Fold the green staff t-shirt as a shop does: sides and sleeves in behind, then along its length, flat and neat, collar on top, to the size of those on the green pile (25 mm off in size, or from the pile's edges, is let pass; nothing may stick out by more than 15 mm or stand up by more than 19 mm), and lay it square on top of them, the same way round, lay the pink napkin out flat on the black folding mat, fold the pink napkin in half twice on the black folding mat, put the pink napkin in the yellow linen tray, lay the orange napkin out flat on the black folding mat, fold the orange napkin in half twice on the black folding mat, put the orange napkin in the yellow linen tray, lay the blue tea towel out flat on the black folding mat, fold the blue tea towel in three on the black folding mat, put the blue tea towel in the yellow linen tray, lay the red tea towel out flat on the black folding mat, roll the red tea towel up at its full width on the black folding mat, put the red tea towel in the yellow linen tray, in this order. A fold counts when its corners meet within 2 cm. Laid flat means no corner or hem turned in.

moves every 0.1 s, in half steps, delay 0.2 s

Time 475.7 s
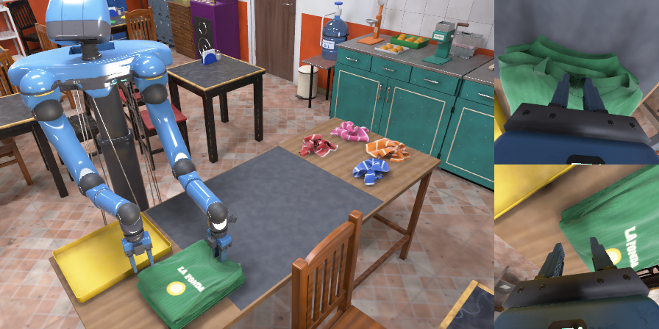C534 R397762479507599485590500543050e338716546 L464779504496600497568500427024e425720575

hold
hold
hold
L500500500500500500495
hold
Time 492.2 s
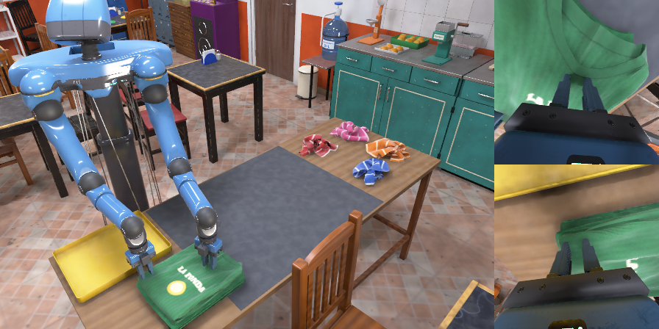C534 R397773482504600494576500565024e339713543 L455774491496600494587500451027e423714567

R529496466492500492500 L459496447494478502500
R535498459492500492500 L451496435494476502500
R531498462490500492500 L457498441494478502500
R522498472490500492500 L469500457494480502500
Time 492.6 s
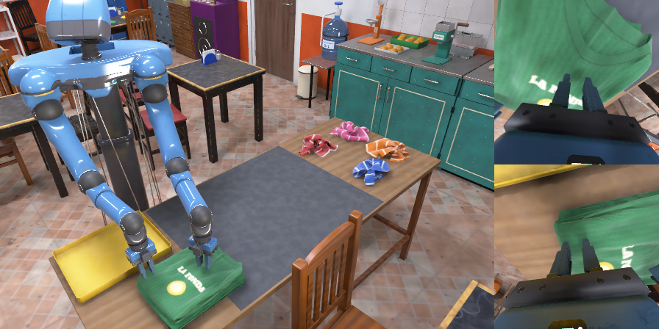C534 R400770478508599490576500565024e341710542 L449770485496600491592500461027e421711563

R512508486 L482506480496486502500
R504514496 L496512496
R500512502
L502504500
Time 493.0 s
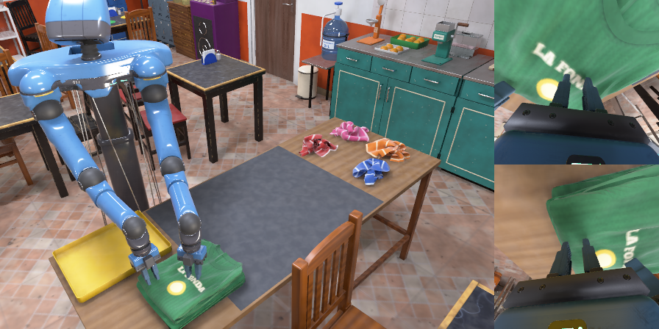C534 R405771471513598485576500565024e344704538 L442770475497599487597500475027e418705558

R500500500
hold
hold
R498516502 L498518502
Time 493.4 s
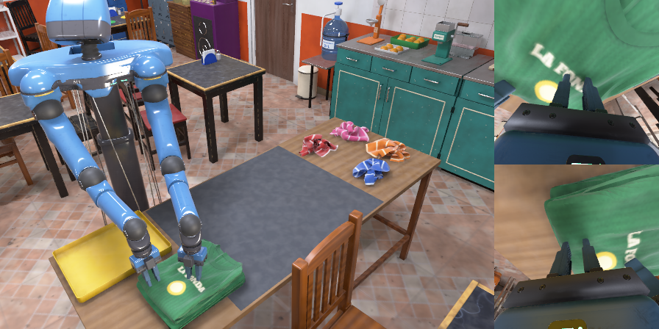C534 R405772471513598484576500565024e344703538 L443772475496599487597500476027e418705558

R498534504 L500534502
R500534502 L500534500
R500522498 L500524500
hold
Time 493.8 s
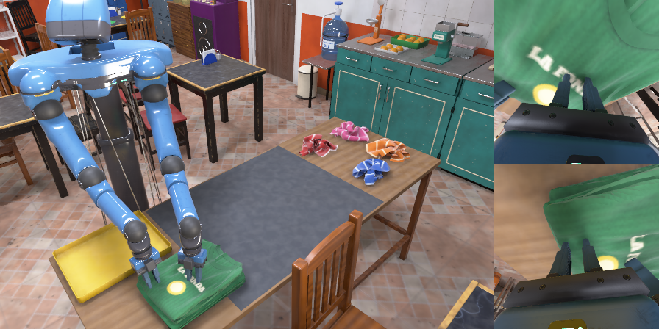C534 R405776472513598484576500565024e344703538 L442776475496599487597500476027e418704557

R498502500
R498488498 L500490502
R500472496 L500474500
R500462498 L502464500
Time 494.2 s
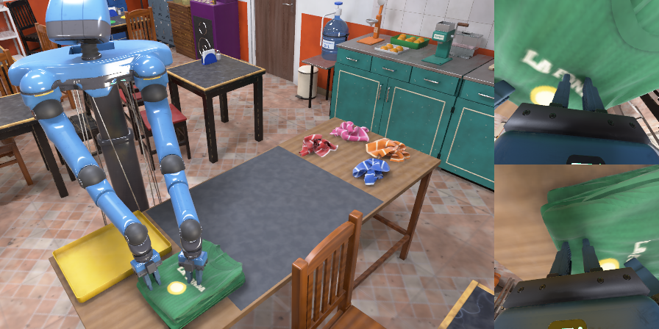C534 R405778472513598484576500565024e345701537 L442778475497599487597500475027e419703557

R500460502 L502460500
R500476504 L500474502
R500492502
hold
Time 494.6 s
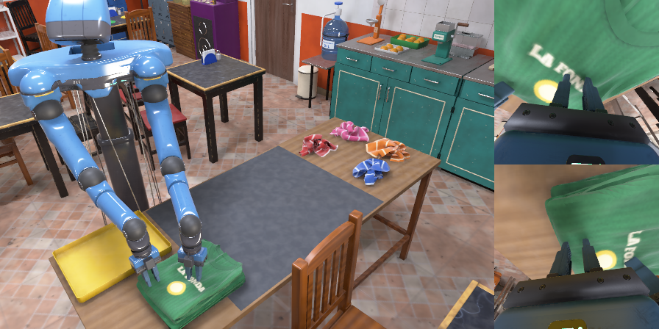C534 R405771471513598484576500565024e343704539 L443771475497599487597500476027e418706558

L500500500
hold
hold
R488496512500502500500
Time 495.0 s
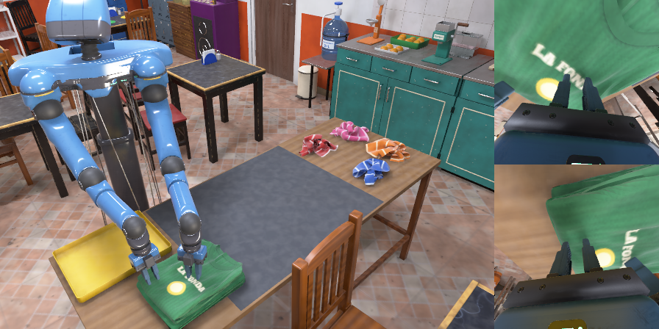C534 R405770471513598484576500565024e343704539 L443770475496599487597500476027e418706558

R474494524500504500506
R457490539502506500500
R443486551502506502500
R431486561502506502500
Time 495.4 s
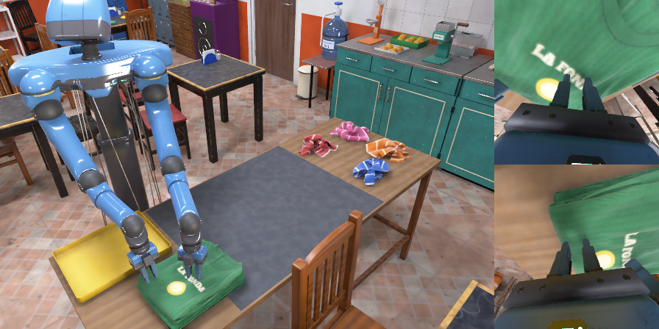C534 R403769474513598484577500564024e341710542 L443770475496599487597500476027e418706558

R425486567502506502500
R429486565502506502500
R437484563502506502500 L500498498498500500496
R445486561500506500500 L500498490490492500500
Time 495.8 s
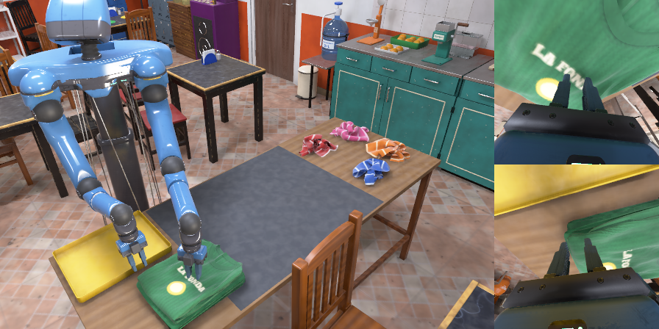C534 R389766486512598485580500560030e329726553 L443770475496599487597500476027e418706558

R451488561498504498504 L500498478482486502500
R453486563496504498500 L501498466478482502506
R455482563494506498500 L501496454478482502500
R459482563494506498500 L501496446478482502500
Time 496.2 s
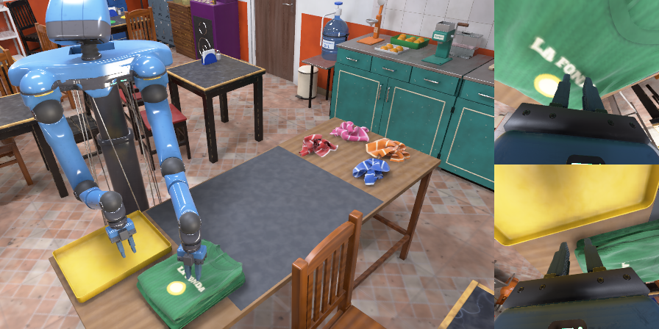C534 R376763500512598483582500557030e319736564 L443770473497598480598499481023e418708560

R463484563496504496506 L503494444478482502500
R467486557496504496500 L505496446478482502500
R473488550494504496500 L505494450478482502500
R483492536494504498500 L503494460476482502500
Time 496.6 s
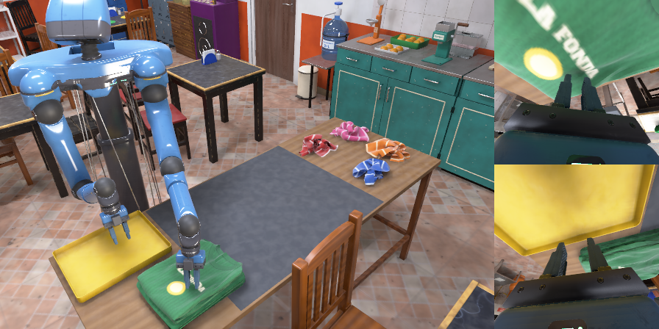C534 R367759514514597478584500554040e310742576 L443769462499593464600499495023e417706558

R490496522496504498500 L502496474478484500500
R496498510498502498500 L502510488486490500500
L502520496
R500500500 L500530500
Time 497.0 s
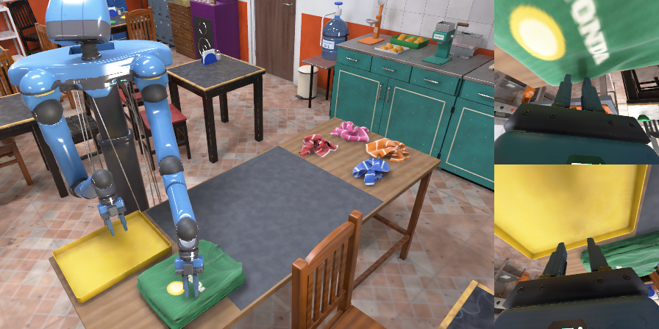C534 R363757522515595474586500551040e304745583 L443768453504586449600500508023e416706558

L500534502
L500532502
L500522500
L500510500
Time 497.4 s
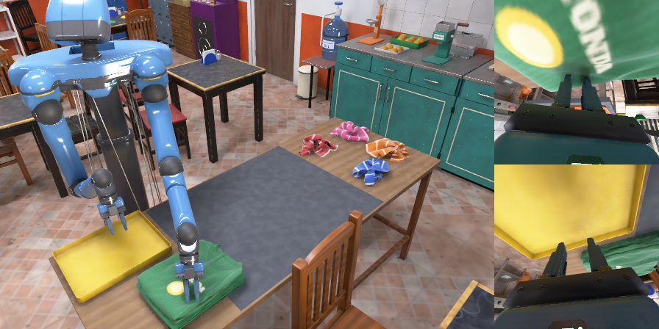C534 R363757522516595473586500551040e304745583 L444775453505585447600501510023e417705557

L500502502
L500486502
L502470500
L502462500
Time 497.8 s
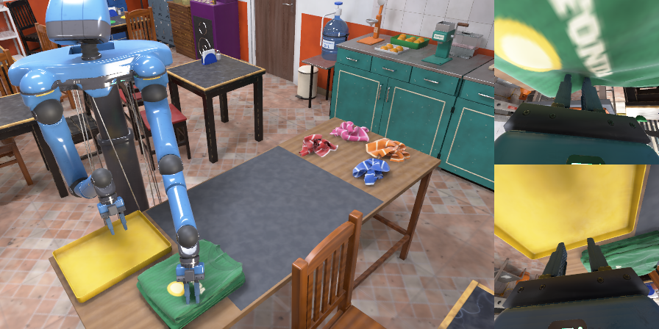C534 R363757523516595473586500551040e304745583 L444777453505585447600500510023e417703556

L500460498
L492474492490498498500
L484486482480494496500
L472496474476494496500
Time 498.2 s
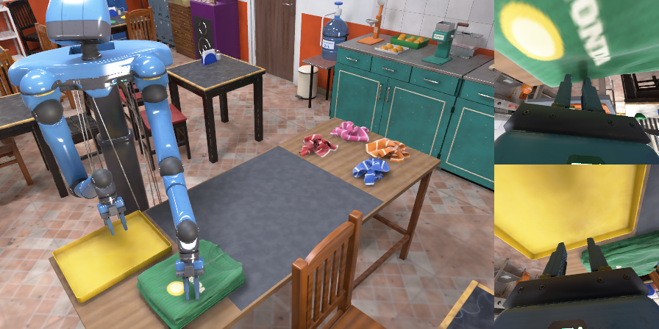C534 R363757522516595474586500551040e304745583 L444770452505585447600501510023e416707558

L463496463474496498500
L461498463474494498500
L465498465474494496500
L472496472474494496500
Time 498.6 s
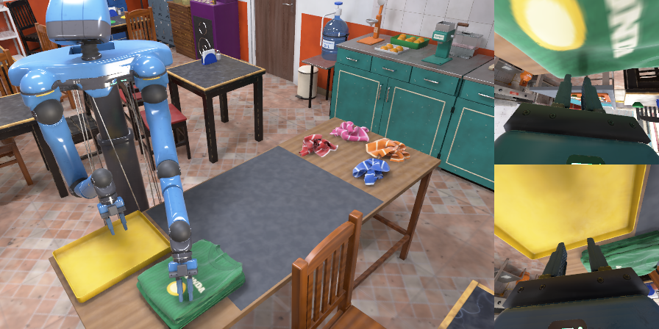C534 R363757522516595474586500551040e304745583 L438768447509575434599500513023e412713562

L480496480476496496500
L490508492486498498500
L496520498
L500530498
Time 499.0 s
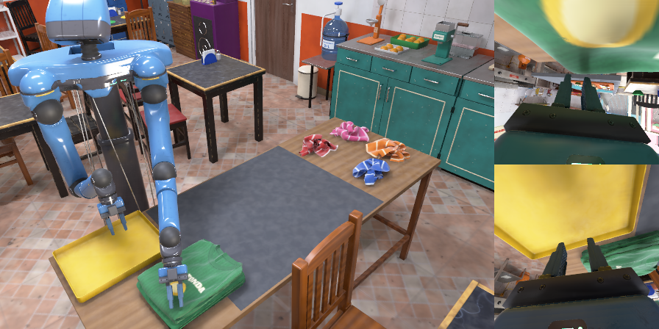C534 R363757522516595474586500551040e304745583 L432767440514561422598500518023e407715563

L500536500
L500532500
L500524500
L500512502
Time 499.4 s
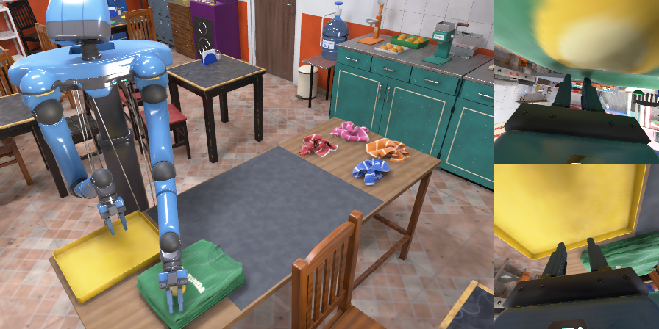C534 R363757522516595474586500551040e304745583 L432774440514559421598500518023e408713560

L500506504
L502492502
L502478502
L500482502
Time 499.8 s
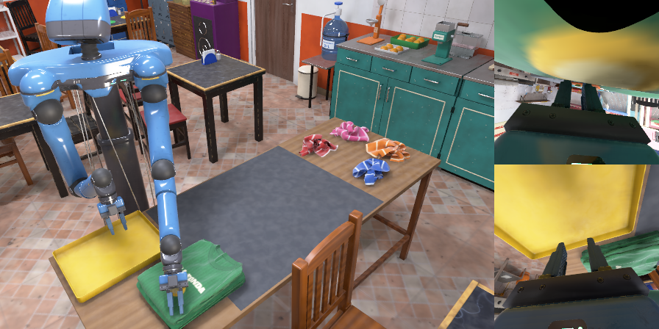C534 R363757523516595473586500551040e304745583 L431776440514558420598500518023e408710558

hold
hold
L500496500
hold
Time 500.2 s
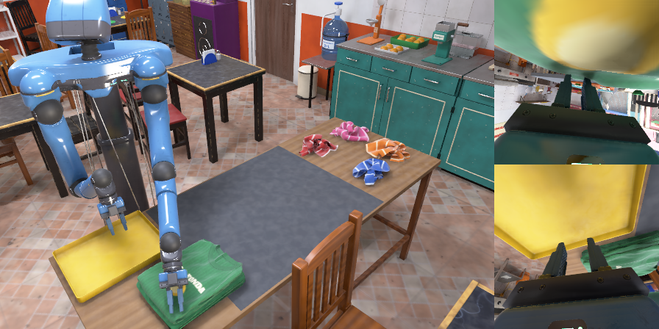C534 R363757522516595474586500551040e304745583 L432773440514559421598500518023e407713561

hold
hold
hold
R500502500
hold
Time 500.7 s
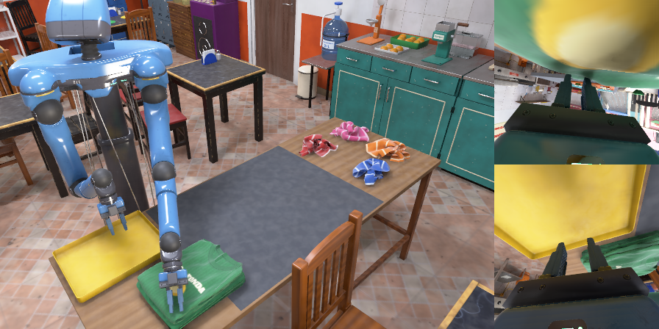C534 R363757522516595474586500551040e304745583 L432773440514559421598500518023e407714561

hold
hold
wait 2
L500482500
L500466502502498500500
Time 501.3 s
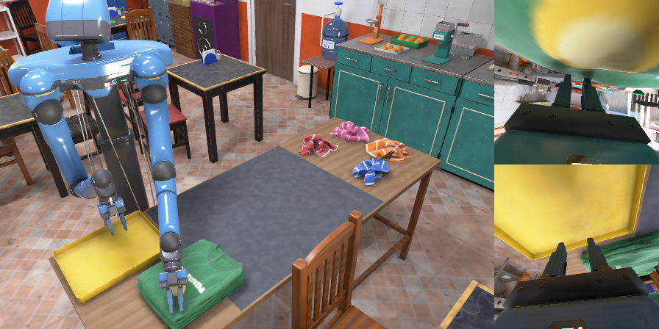C534 R363757522516595474586500551040e304745583 L432773440514559421598500518023e407714561

L494474508512498502500
L488492514522500504500
L482498518526500504500
L476502524526500504500
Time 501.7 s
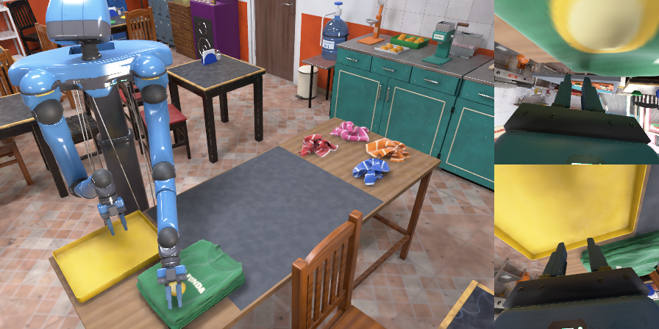C534 R363757522516595474586500551040e304745583 L431768441514564425598500519023e407715563

L472500528526500506500
L474500528528500506500
L478500524528500504500
L486504516526500504500
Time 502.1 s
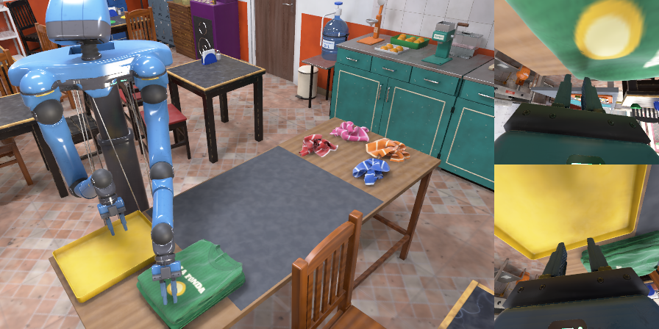C534 R363757522516595474586500551040e304745583 L426768447511578439598501519023e405714561

L494512508516500504500
L498520504
L500532504
L500536504
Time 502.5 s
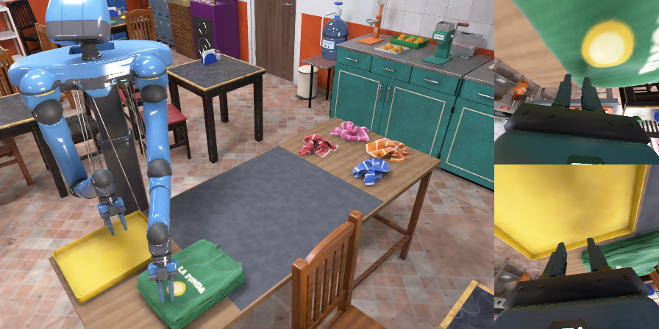C534 R363757522516595474586500551040e304745583 L423770449509587451598501519023e405708556

L500530504
L500522502
L498512500
L498502500
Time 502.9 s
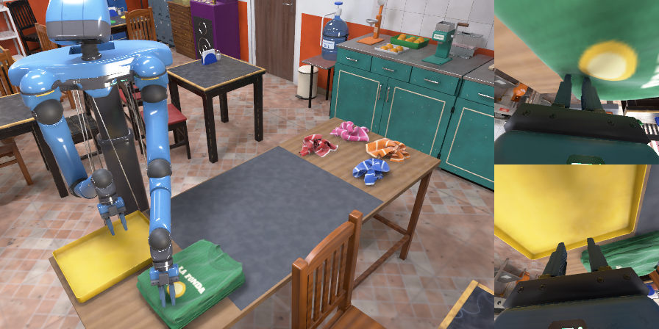C534 R363757522516595474586500551040e304745583 L423777450509587451598501519023e405707556

R502500500 L500488502
L500474500
L500464498
L496460502502500500500
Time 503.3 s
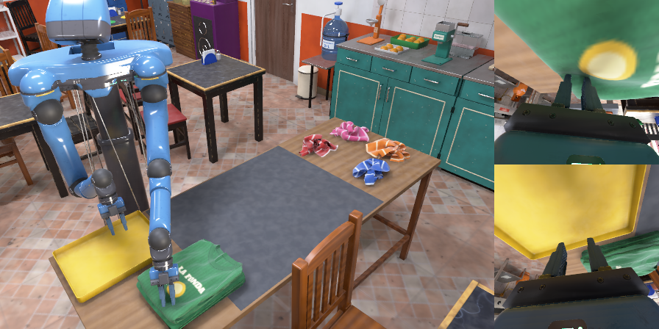C534 R363757522516595474586500551040e304745583 L423776450509587451598501519023e405707556

L480474522514500502500
L463490537526500504500
L457498543530502506500
L459502541528500506500
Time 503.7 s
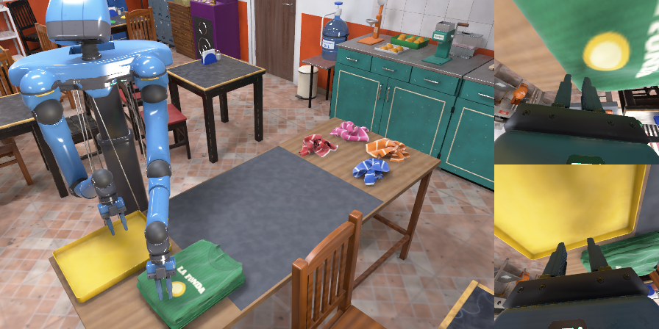C534 R363757522516595474586500551040e304745583 L420769453508590458598500519023e404709557

L476510528518500504500
L490518510
L498530502502500500500
L500538500
